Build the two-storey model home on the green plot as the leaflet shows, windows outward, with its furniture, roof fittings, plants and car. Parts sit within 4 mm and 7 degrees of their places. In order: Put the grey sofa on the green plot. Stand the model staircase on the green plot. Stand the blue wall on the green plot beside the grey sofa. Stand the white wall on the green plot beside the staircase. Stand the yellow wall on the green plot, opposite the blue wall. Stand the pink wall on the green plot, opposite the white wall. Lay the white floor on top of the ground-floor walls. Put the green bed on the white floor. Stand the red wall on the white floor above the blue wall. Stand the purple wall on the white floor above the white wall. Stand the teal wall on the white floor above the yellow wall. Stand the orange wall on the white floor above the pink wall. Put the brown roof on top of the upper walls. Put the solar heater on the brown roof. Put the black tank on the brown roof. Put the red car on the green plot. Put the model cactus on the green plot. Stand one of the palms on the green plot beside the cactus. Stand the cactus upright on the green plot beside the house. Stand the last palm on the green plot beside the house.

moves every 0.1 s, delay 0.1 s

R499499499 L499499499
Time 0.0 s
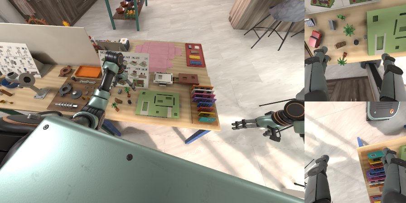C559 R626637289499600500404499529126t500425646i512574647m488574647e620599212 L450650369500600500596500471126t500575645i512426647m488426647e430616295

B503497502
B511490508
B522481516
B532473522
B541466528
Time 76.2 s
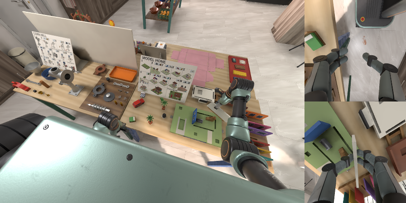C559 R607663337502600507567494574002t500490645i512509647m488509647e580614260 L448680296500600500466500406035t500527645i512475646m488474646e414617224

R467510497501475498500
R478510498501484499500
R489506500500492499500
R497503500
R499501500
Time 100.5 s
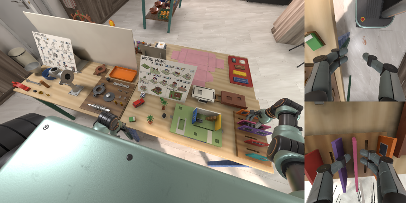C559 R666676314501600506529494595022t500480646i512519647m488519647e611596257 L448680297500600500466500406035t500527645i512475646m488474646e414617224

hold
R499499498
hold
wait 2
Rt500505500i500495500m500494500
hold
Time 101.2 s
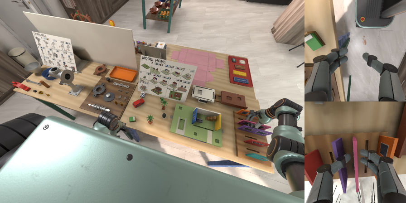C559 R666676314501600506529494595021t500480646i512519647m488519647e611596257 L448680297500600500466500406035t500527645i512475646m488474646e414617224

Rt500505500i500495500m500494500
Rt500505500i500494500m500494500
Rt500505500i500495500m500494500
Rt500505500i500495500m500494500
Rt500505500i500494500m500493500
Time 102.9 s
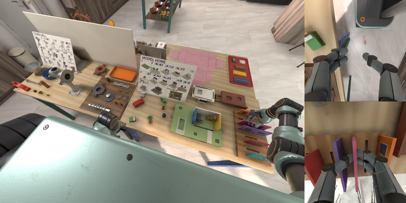C559 R666674314501600506529494595002t500490645i512509646m488509647e611596256 L448680297500600500466500406035t500527645i512475646m488474646e414617224

R498452499
R493448496
R482454490
R473465484
R462479477500500500500
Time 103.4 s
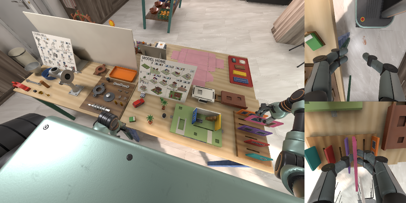C559 R661651311502600506529494595002t500490645i512509646m488509647e614600245 L448680297500600500466500406035t500527645i512475646m488474646e414617224

R452494471
R446503468
R446506470
R446509472500501501500
R445511475
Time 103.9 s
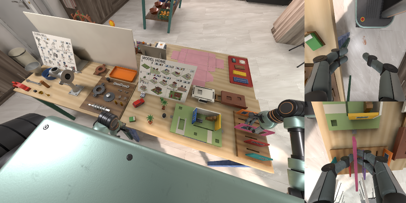C559 R635650297503600506529493595002t500490645i512509646m488509647e614606220 L448680297500600500466500406035t500527645i512475646m488474646e414617225

R443512480501500501500
R442511487
R443513498
R446516509500500500500
R452517521
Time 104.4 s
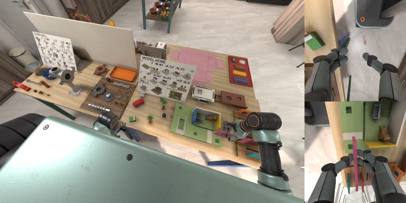C559 R604657291502600508529492595002t500490645i512509646m488509647e598618210 L448680297500600500466500406035t500527645i512475646m488474646e414617225

R459517529
R464517532500501500500
R470514530
R478511524501500499500
R484510516
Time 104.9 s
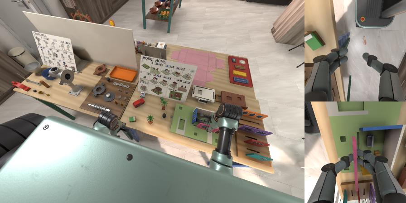C559 R585666305502600507530492595002t500490645i512509646m488509647e563629227 L448680297500600500466500406035t500527645i512475646m488474646e414617224

R491507508
R497504502
R500501500
hold
R500500499
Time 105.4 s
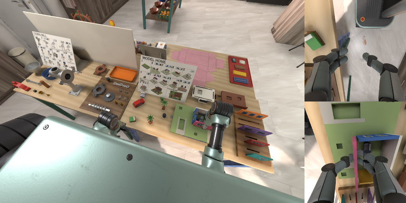C559 R581669309503600508530491595002t500490645i512509646m488509647e556628232 L448680297500600500466500406035t500527645i512475646m488474646e414617224

hold
hold
R501500501500499502500
R503500503500499504500
R503500503
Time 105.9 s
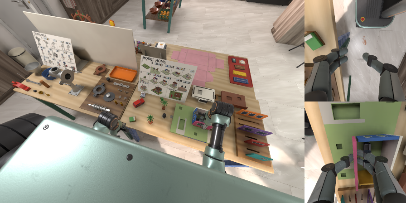C559 R582670310501600508529492595002t500490645i512509646m488509647e557628232 L448680297500600500466500406035t500527645i512475646m488474646e414617225

R502500501501500501500
hold
hold
hold
hold
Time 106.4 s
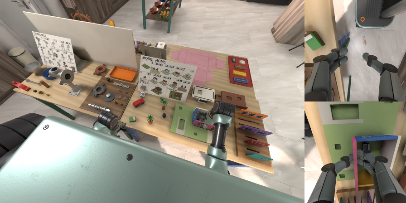C559 R582670310499600509529492595002t500490645i512509646m488509647e560628232 L448680297500600500466500406035t500527645i512475646m488474646e414617225

hold
R500499500
R499498500499499500500
R499499500
R500502500
R501504499
R502503499
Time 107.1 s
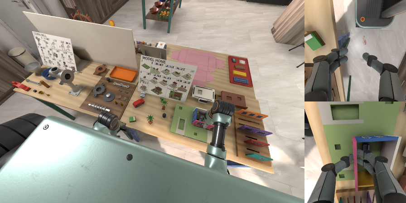C559 R582671311499600508529493596002t500490645i512509646m488509647e559628233 L448680297500600500466500406035t500527645i512475646m488474646e414617224

R503502499
R502501499
R500501499500500498500
R498503499499500496500
R497504500499500497500
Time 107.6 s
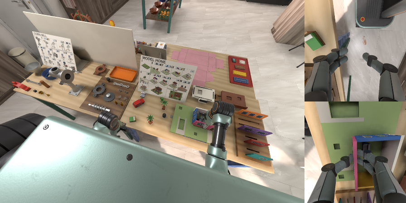C559 R583672311500600508529493596002t500490645i512509646m488509647e559628233 L448680297500600500466500406035t500527645i512475646m488474646e414617225

R497505500499500498500
R497504500500500498500
R498502499500500498500
hold
hold
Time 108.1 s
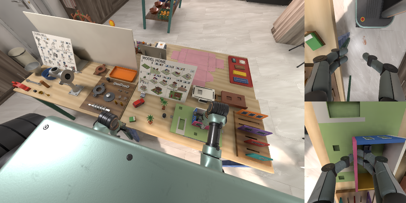C559 R581675311504600506528493596002t500490645i512509647m488509647e555628233 L448680297500600500466500406035t500527645i512475646m488474646e414617225

hold
hold
hold
hold
R499500499t500513494i500488495m500488495
Rt500505498i500496498m500496498
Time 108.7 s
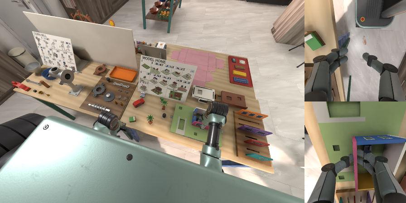C559 R581675311505600506528493596002t500490645i512509647m488509647e555628233 L448680297500600500466500406035t500527645i512475646m488474646e414617224

R500499499t500499500i500501500m500501500
Rt500498500i500502500m500502500
Rt500497500i500503500m500503500
Rt500496500i500504500m500504500
R500498499t500488500i500512500m500513500
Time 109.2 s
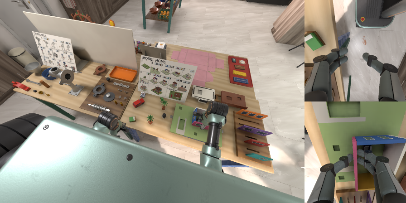C559 R581675311505600506528493596008t500486645i512512647m488512647e555628233 L448680297500600500466500406035t500527645i512475646m488474646e414617224

R500496500t500481500i500519500m500520500
R501490501t500475500i500525500m500524500
R502485504499500501500t500472500i500528500m500528500
R504486520496500502500t500472500i500529500m500529500
R506490537493501503500t500473499i500528499m500529499
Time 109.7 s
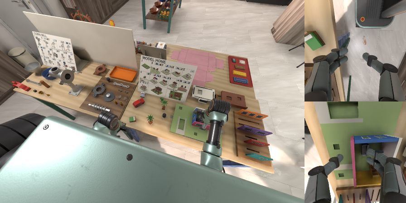C559 R582671313504600505528494596066t500457646i512540647m488540648e556628235 L448680297500600500466500406035t500527645i512475646m488474646e414617225

R507493542493501504500t500472499i500529499m500529499
R506494536494500503500
R505495525495500502500
R503495514
R501497505499500501500
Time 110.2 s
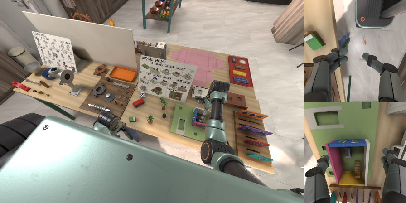C559 R585667331498600493529508595126t500425645i512574646m488574647e564619258 L448680296500600500466500406035t500527645i512475646m488474646e414617224

hold
hold
hold
hold
B501500500
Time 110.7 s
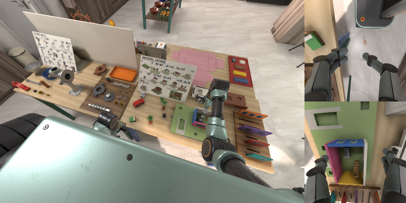C559 R585667332498600492529508595126t500425645i512574646m488574647e565617261 L448680297500600500466500406035t500527645i512475646m488474646e414617224

B508498500
B521496500
B535493500
B547491500
B554489500
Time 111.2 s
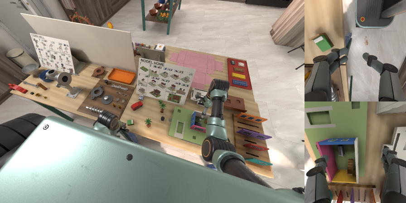C559 R585666333498600493529507595126t500425645i512574646m488574647e565617261 L449680298500600500466501406035t500527645i512475646m488474646e414617224

B557489500
B555489500
B549491501
B538493501
B525495500
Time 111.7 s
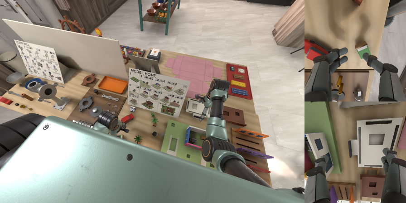C559 R584668331498600492529508595126t500425645i512574646m488574647e563617258 L447680296500600499466499406035t500527645i512475646m488474646e412617221

B511498500
hold
hold
hold
hold
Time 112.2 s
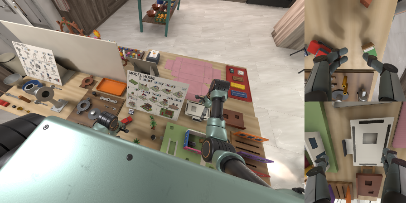C559 R585667332498600492529508595126t500425645i512574646m488574647e565618262 L448680297500600500466500406035t500527645i512475646m488474646e414617225

hold
hold
hold
hold
hold
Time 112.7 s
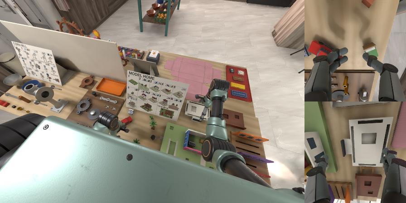C559 R585667332498600492529508595126t500425645i512574646m488574647e565617261 L448680296500600500466500406035t500527645i512475646m488474646e414617224

R502508506499500500500
R504517514498500501500
R503519514497501501500
R502516511498501501500
R501509506
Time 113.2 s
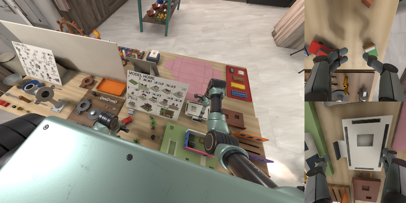C559 R586674337497599488530512595126t500425645i512574646m488574647e567613267 L448680297500600500466500406035t500527645i512475646m488474646e414617224

R501503502
R500501499
hold
R501500499
hold
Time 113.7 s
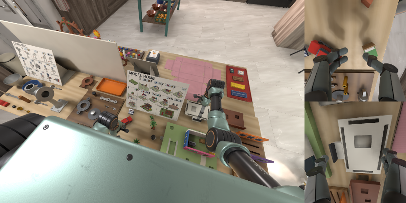C559 R586676338496599489530512595126t500425645i512574646m488574647e568611269 L448680297500600500466500406035t500527645i512475646m488474646e414617224

hold
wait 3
Rt500496498i500505498m500505498
Rt500487492i500514493m500514492
Rt500478485i500523486m500523486
Rt500477483i500524484m500524484
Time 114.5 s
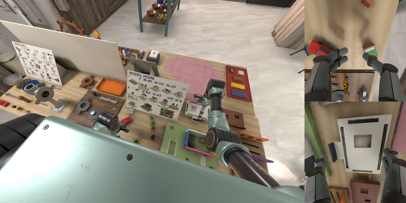C559 R586676338496599489530512595126t500421643i512578645m488578645e568611269 L448680297500600500466500406035t500527645i512475646m488474646e414617224

Rt500484487
Rm500509493
hold
hold
R500508500499500500500
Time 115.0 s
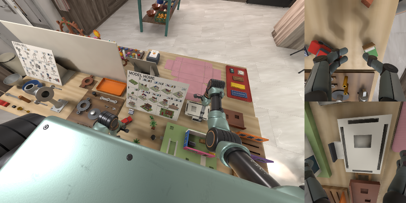C559 R586676338496599489530512595126t500398626i512601629m488601629e568611269 L448680297500600500466500406035t500527645i512475646m488474646e414617224

R501516500
R501519500
R501518499
R500514498
R500510498
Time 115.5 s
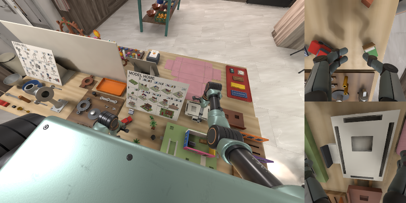C559 R587684339496599487530513595126t500398626i512602629m488602629e569609272 L448680297500600500466500406035t500527645i512475646m488474646e414617224

R500506499
R501503499
R501501500
R500500500
hold
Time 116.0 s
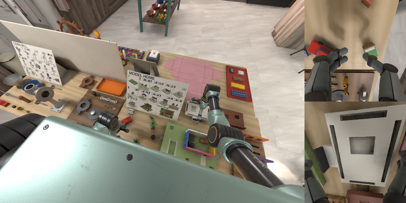C559 R587688338496599487530513595126t500398626i512602629m488602629e570608273 L448680297500600500466500406035t500527645i512475646m488474646e414617224

hold
hold
Rt500505504i500494503m500495503
hold
Rt500505504i500494503m500495503
Rt500505504i500494503m500495503
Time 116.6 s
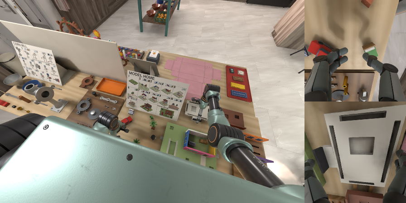C559 R587688339496599488530513595126t500402629i512595633m488597632e570608273 L448680297500600500466500406035t500527645i512475646m488474646e414617224

Rt500504504i500494504m500495503
Rt500504504i500494504m500495503
Rt500504504m500495503
Rt500506504i500496503m500496503
Rt500502501i500501499m500495504
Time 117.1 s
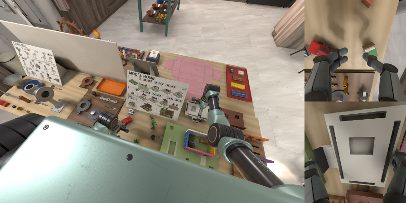C559 R587688339496599488530513595126t500407634i512588637m488591636e570608273 L448680297500600500466500406035t500527645i512475646m488474646e414617224

Rm500495504
R500499499m500494504
Rt500507505i500495504m500494503
Rt500516509i500488507m500489505
Rt500523511i500483508m500484507
hold
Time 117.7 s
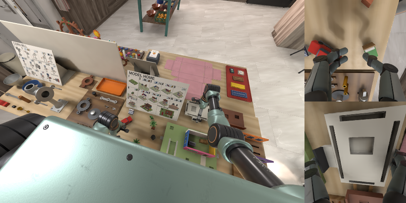C559 R587688339496599488530513595126t500409635i512587638m488587638e570608273 L448680297500600500466500406035t500527645i512475646m488474646e414617224

R500495497t500522510i500484507m500484507
R500487495m500483507
R499483492
R497485487
R497491488
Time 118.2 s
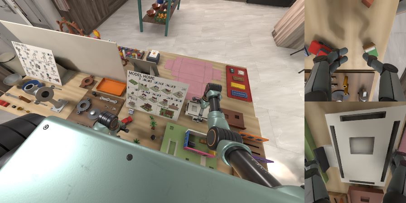C559 R586684337496599488530513595126t500411636i512586638m488586639e568611269 L448680296500600500466500406035t500527645i512475646m488474646e414617224

R499496494
hold
hold
hold
hold
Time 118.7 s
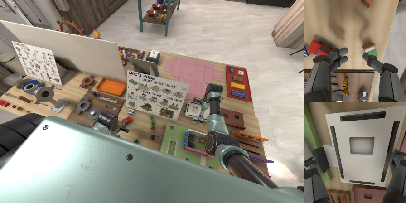C559 R586682334496599488530513595126t500411636i512586638m488586639e567613266 L448680297500600500466500406035t500527645i512475646m488474646e414617224

R500498498
R500495498e501496500 L500495499e501497501
R500488499e501488501 L500489499e501490501
R500481500e501481501 L500482499e500483501
R500475499e501479501 L500476499e499479501
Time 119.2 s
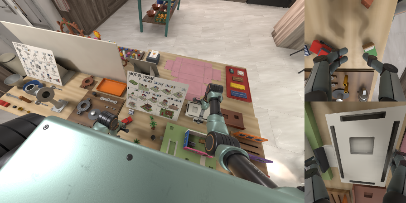C559 R586681334496599488530513595126t500411636i512586638m488586639e568614266 L448680297500600500466500406035t500527645i512475646m488474646e414617224

R499472498e500479500 L500473499e498479502
R499473499e500478500 L500473499e499478501
R500478499e501478501 L500478499e500479501
R500478499e501478501 L500479499e500480501
R500478499e501478501 L500479499e501480501
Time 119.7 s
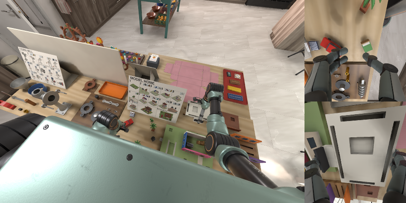C559 R586680334496599488530513595126t500411636i512586638m488586639e567614266 L448679297500600500466500406035t500527645i512475646m488474646e413617224

R500479499e501479501 L500480499e501480500
R500478499e501478501 L500479499e500480501
R500478499e501479501 L500479499e500480501
R500481499e501479501 L500481499e501480500
R500487499e502480502 L500487499e503483500
